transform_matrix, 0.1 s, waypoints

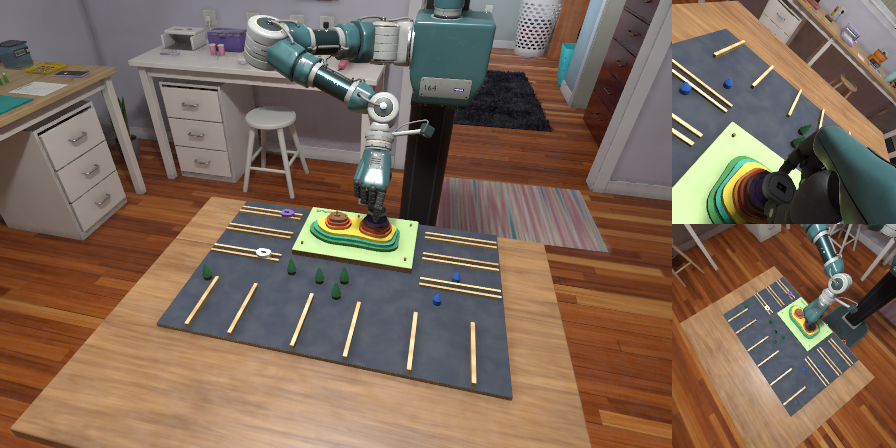R 481 -106 106, 0 -1 -100, 100 -1 0, 17, tips 15 25 124, 15 69 125, 6 45 64, -10 42 57, -22 41 53. Camera 1282 -30 667, -78 -17 -60, -21 98 0
matrix: 0.006 1.000 0.000 0.481 1.000 -0.006 -0.008 -0.106 -0.008 0.000 -1.000 0.106; gripper: 0.017; thumb: 0.015 0.025 0.124; index: 0.015 0.069 0.125; middle: 0.006 0.045 0.064; ring: -0.010 0.042 0.057; little: -0.022 0.041 0.053

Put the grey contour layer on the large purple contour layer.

matrix: 0.006 1.000 0.000 0.481 1.000 -0.006 -0.008 -0.106 -0.008 0.000 -1.000 0.104; gripper: 0.002; thumb: 0.015 0.031 0.123; index: 0.016 0.063 0.124; little: -0.021 0.040 0.053
